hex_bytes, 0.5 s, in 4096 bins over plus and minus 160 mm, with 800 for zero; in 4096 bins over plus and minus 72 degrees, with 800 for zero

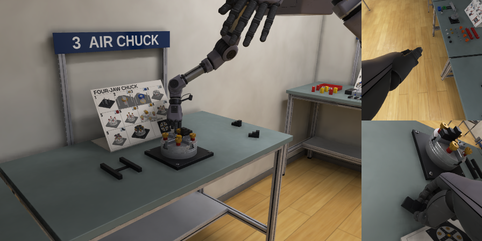R -11 532 1518, 0 98 21, -1 21 -98, 16, tips 15 32 124, 22 64 125, 5 63 125, -11 40 63, -27 38 57. L 141 8 720, -16 87 47, 48 -35 80, 29, tips 55 -104 74, 30 -143 97, 5 -154 102, -20 -144 98, -44 -120 88. Base. Camera 1410, 0 30 95, 100 -1 0

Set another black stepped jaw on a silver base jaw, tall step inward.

80678E5E8800800800FCE8008008008007F17F28007EF7EF7FE8077C17FF8077D8800800800800800800B24800800800800800800800800800800800800800800800800800800
